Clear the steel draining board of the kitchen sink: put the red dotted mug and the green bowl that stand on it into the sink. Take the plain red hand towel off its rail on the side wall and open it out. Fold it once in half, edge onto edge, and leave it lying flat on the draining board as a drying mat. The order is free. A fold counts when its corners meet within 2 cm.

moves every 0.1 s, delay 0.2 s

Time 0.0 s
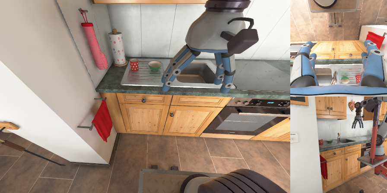C544 R534541303501600501400501505126t518426647i518574647m482574647r482426647e558474212

hold
R500503500
R500509501e501509501
R500518501e502519502
R500525501e502525501
R500527499e502524500
R500524499e502523500
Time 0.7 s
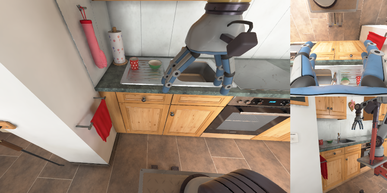C544 R534542302501600501400501505126t518426647i518574647m482574647r482426647e558474211

R500521499e502523500
R500515500e502523500
R500508500e501515500
hold
hold
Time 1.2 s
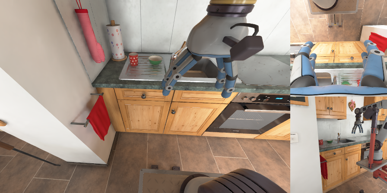C544 R534541300501600501400501505126t518426647i518574647m482574647r482426647e559475209

hold
hold
B501500500
B510500500
B525500500
B541500500
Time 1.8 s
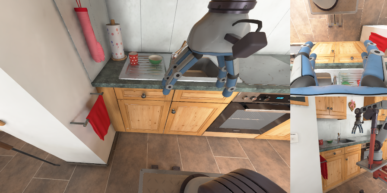C544 R533541300501600501400501505126t518426647i518574647m482574647r482426647e559475210

B549500500
R500500500 B549500500
B540500500
B523500500
hold
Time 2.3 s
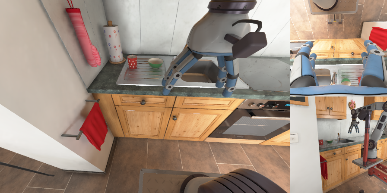C544 R533541300501600501400501505126t518426647i518574647m482574647r482426647e559475211

hold
hold
hold
hold
hold
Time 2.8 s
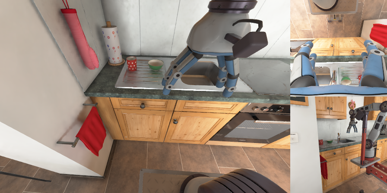C544 R533541299501600501400501505126t518426647i518574647m482574647r482426647e559475209

R495503511501500500500t500503500i500497500m500497500r500503500
R490505524502500500500t500505500i500495500m500495500r500505500
R484509537503500500500
R481510543504500500500t500504500i500496500m500496500r500504500
R479511548505500500500t500503500i500497500m500497500r500503500
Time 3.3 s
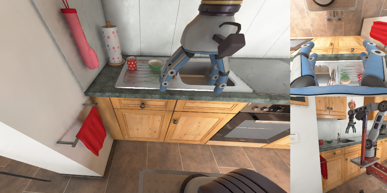C544 R530543308501600503400500505122t518431647i518569647m482569647r482431647e558472217

R478511550505500500500t500501500i500499500m500499500r500501500
R478512551505500500500t500505502i500490502m500490502r500510502
R478512551505500500500t500499500i500500499m500500499r500500499
R478512550505500500500t500501500i500498500m500498500r500502500
R478512550505500500500t500508500i500490501m500490501r500510501
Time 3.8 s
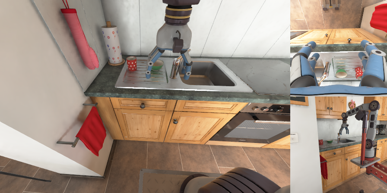C544 R519549334501599511400500505111t518435648i518562648m482562648r482438648e550469241

R478512550505500500500t500500499i500501500m500501500r500499500
R478511550506500500500t500498499i500504499m500504499r500496499
R478511551506500500500
R478511550505500500500
R478512550505500500500
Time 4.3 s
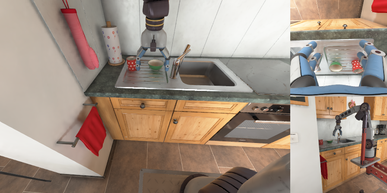C544 R507554360502598519400501505113t518435647i518564647m482564647r482436647e541471264

R478512550505500500500
R478512551505500500500
R478512550505500500500
R478511550506500500500
R478511550506500500500
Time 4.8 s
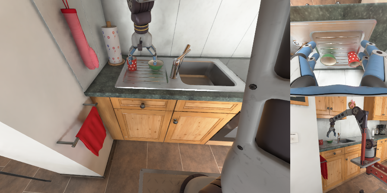C544 R495560386502597526400501505115t518434646i518565647m482565647r482435647e531480286

R478512550505499500500
R478512550505499500500
R478512551505500500500
R478512550505500500500
R480511547505500500500
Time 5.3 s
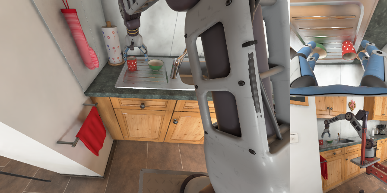C544 R484566413502594534400501505115t518434646i518565647m482565647r482435647e521495306

R482509542505500501500
R486508533504500501500
R490506523503500500500
R495502512
hold
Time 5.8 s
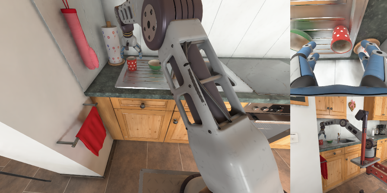C544 R476570432502592540400500505115t518434646i518565647m482565647r482435647e513513322

R500500501
hold
R500502500t500503500i500498500m500498500r500502500
R498508499t500506500i500495500m500495500r500505500
R496516498501499500500
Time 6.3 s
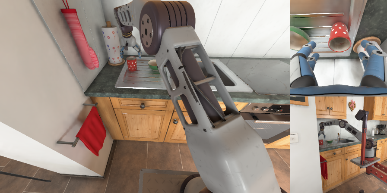C544 R475571433502591540400500505114t518435646i518565647m482565647r482435647e513514322

R497522501i500495500m500495500r500505500
R499523505t500502500
R500524509
R500520509t500499500i500497500m500497500r500503500
R500517508t500505501i500488501m500488501r500512501
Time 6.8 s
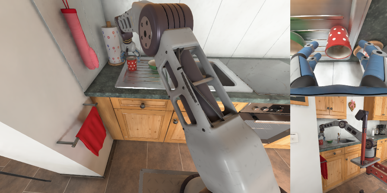C544 R474581435502591541400500504102t518441647i518559647m482559647r482441647e512517324

R500514506t500501500i500499500m500499500r500501500
R501509504i500502500m500502500r500498500
hold
hold
hold
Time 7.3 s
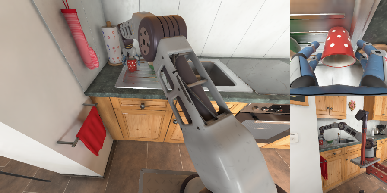C544 R474587438502591541400500504099t518442647i518557647m482557647r482443647e512521327

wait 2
Rt500505500i500497500m500497500r500503500
Rt500506500i500496500m500496500r500504500
Ri500496500m500496500r500504500
Rt500503500i500496500m500496500r500504500
Ri500496500m500496500r500504500
Ri500495500m500495500r500505500
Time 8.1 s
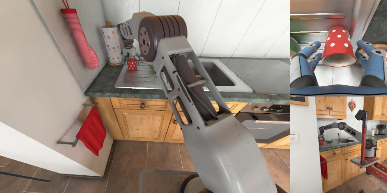C544 R474587438502591541400500504090t518448647i518553647m482553647r482447647e512521326

Rt500502500i500495500m500495500r500505500
Rt500503500i500495500m500495500r500505500
Rt500503500i500495500m500495500r500505500
Rt500503500i500495500m500495500r500505500
Rt500503500i500495500m500495500r500505500
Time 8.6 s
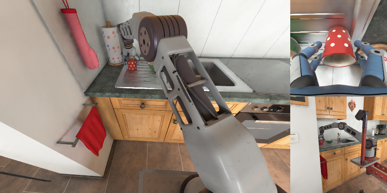C544 R474587438502591541400500504080t518451647i518546647m482546647r482454647e512521326

Rt500504500i500495500m500495500r500505500
Rt500504500i500495500m500495500r500505500
Rt500504500i500495500m500495500r500505500
Rt500505500i500499500m500495500r500499500
Rt500505500m500501500r500499500
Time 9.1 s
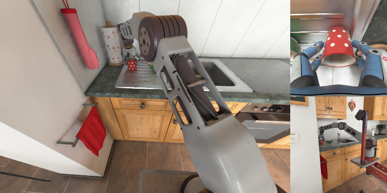C544 R474587438502591541400500504068t518456647i518540647m482540647r482459647e512521326

Rt500505500i500501500m500501500
Ri500494499m500493499r500507499
Rt500511499i500480497m500479497r500519498
Rt500519496i500469492m500468492r500530493
Rt500522495i500467491m500467491r500532492
Ri500469492
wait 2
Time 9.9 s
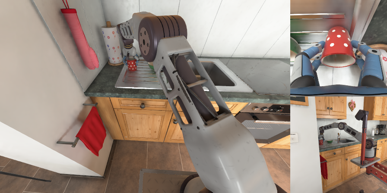C544 R474587438502591541400500504061t519461646i518538646m482537646r482460646e512521327

R499486494r500531493
R499472489
R499459484
R502459481
R510462473
R521471465
R532483458
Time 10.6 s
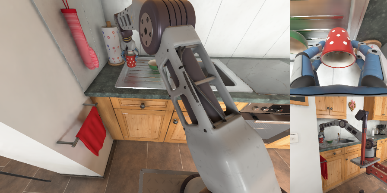C544 R475571430502591541400500504061t519461646i518538646m482537646r482461646e514508318

R538493455
R541498454
R541499454
R542499453
R542499453
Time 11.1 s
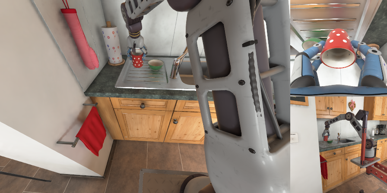C544 R492566409501591542400500504061t519461646i518538646m482537646r482461646e528485296

R543499454
R544499457
R548500462499501500500
R552501467499502500500
R556503475
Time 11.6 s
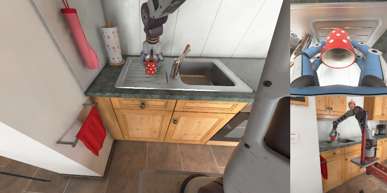C544 R514566385501591541400500504061t519461646i518538646m482537646r482461646e540474274

R558503482500502499500
R560504489500503499500
R561504494
R562505497500503500500
R562505497500503500500
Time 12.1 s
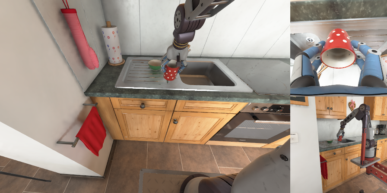C544 R544568375503591541400500508061t519461646i518538646m482537646r482461646e549471264

R562505497500503499500
R562505500500503499500
R561505507
R558505516500502500500
R554505527
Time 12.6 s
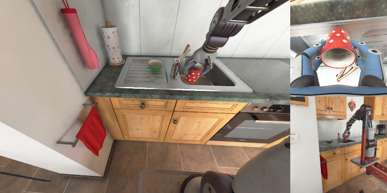C544 R576571375504591541401499512061t519461646i518538646m482537646r482461646e556472268

R549505535500501499500
R544505543500501499500
R539505548
R536505550
R536505550
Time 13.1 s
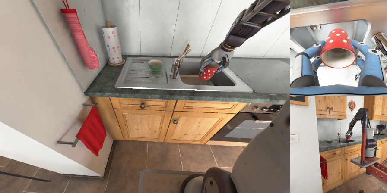C544 R602574391505592540401500514061t519461646i518538646m482537646r482461646e568481289

R536504550i501469493m501469492r501530493
R535505551i501469493m501469492r501530493
R535506550i501470493m501469492r501530493
R534509550i501470493m501469492r501530493
R530517547i501470493m501469492r501530493
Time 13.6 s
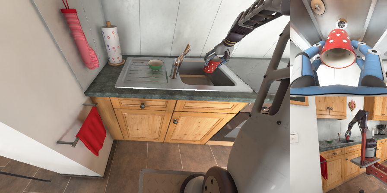C544 R620577417505592539401500514061t519461646i518538646m482537646r482461646e581500312

R525528543i501469493m501469492r501530493
R517539535i501469493m501469492r501530493
R510546528i501469493m501469492r501530493
R504550522i501470492m501469492r501530493
R502552517i502470492m501469492r502530493
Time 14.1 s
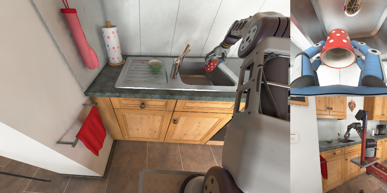C544 R633591439505592539401500514061t519461646i518538647m482537646r482461646e590529330

R500548512i502470492m502469492r502530493
R500542507i502469492m502469492r502530493
R500534503i502469492m502469492r502530493
R500527500i502470492m502469492r502530493
R500520499i502470492m502469492r502530493
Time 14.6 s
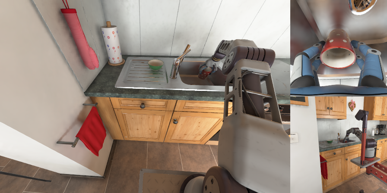C544 R634616446506591540401500514061t519461646i518538647m482537646r482461646e592545336

R500515500i502470492m502469492r502530493
R500509500i502469492m502469492r502530493
Ri502470492m502469492r502530493
Ri502470493m502469492r502530493
Ri502470493m502469492r502530493
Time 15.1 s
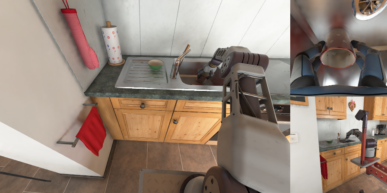C544 R634624446506591540401500514060t519461646i518538646m482537646r482461646e592547337

Rt499516497i501477495m501477495r501523495
Rt500505499i501492499m501492499r501508499
Rt500499500i500500501m500501500r500500501
Ri500501500r500499500
hold
R500503499t500499500i500501500m500501500r500500499
Rt500497500i500502500m500502500r500498500
Rt500493500i500507500m500507500r500494500
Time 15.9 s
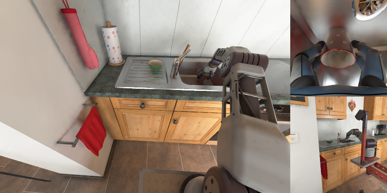C544 R634624446506591540401500514065t519459646i518540647m482540647r482458647e592547337

Rt500491500i500511500m500512500r500490500
Rt499490500i500512500m500513500r500489500
Rt499492500i500510500r500491500
Rr500495500
Rr500498500
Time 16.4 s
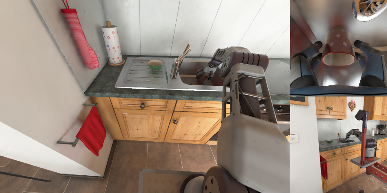C544 R634624446506591540401500514087t519448646i518551647m482552647r482448647e592547337

hold
hold
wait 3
R500488499
R500474498
R500458496
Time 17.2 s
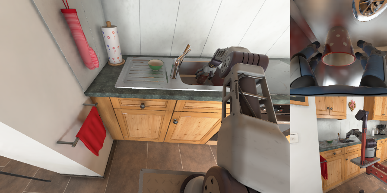C544 R634624445506591540401500514094t518445646i518555647m482555647r482445647e592546336

R500452495
R500446495
R499446494
R496449486499499500500
R493454476498499500500
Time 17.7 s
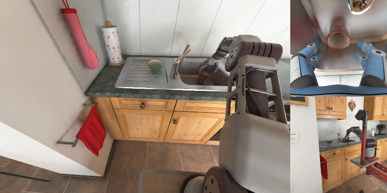C544 R634602443506591540401500514094t518445646i518555647m482555647r482445647e590534332

R488466464497499501500
R485477455496498501500
R483484450495498501500
R483486449495498500500
R482486449495498500500
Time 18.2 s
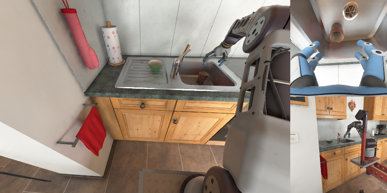C544 R628583427504593537401500512094t518445646i518555647m482555647r482445647e585508318

R482486449494498501500
R483486450494498501500
R483487450494498501500
R481486450495497501500
R478487452495498501500
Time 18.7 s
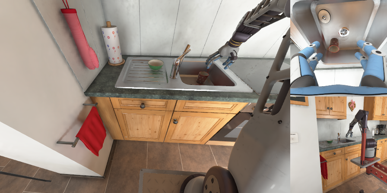C544 R619576400503596529400500509094t518445646i518555647m482555647r482445647e577489299

R471487457495498500500
R463489464496498500500
R454491475497499501500
R449494485
R445496494498500500500
